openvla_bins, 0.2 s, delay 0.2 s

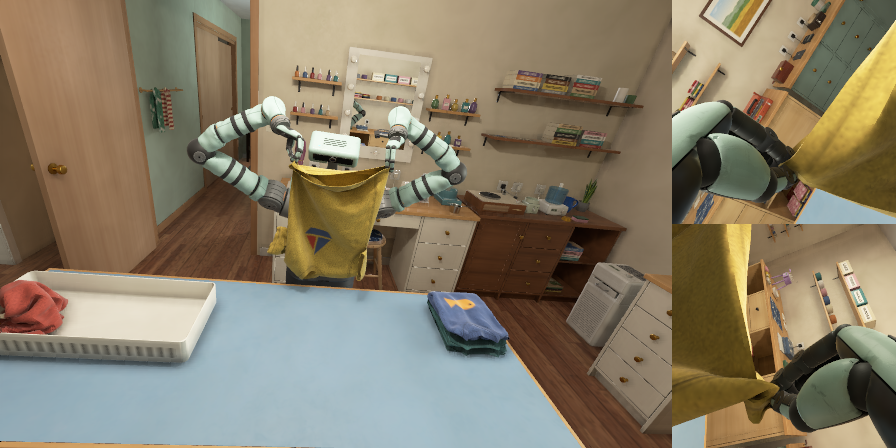R -136 -203 951, -6 99 -10, 84 0 -54, 0, tips 10 42 101, 17 47 105, 4 42 102. L 174 -179 984, -9 99 14, 24 -11 97, 0, tips 10 -44 101, 18 -44 105, 4 -43 104. Base. Camera 1514, 11 -91 -41

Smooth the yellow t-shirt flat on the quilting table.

125 144 130 135 129 128 0 128 128 128 128 128 128 128 128 128 128 144 131 134 128 129 0 129 124 126 128 131 126 128 129 128 128 128 128
